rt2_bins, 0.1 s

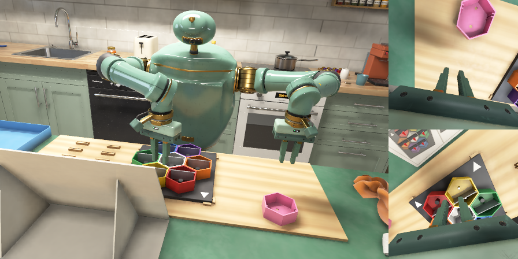R 603 -21 111, 1 0 -100, -33 -94 0, 25. L 525 359 116, 0 0 -100, 0 -100 0, 22. Base. Camera 1271 144 531, -90 -9 -42, -13 99 6

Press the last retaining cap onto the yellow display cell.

0 128 110 131 128 128 128 197 128 128 128 128 128 128 204 128 128 128
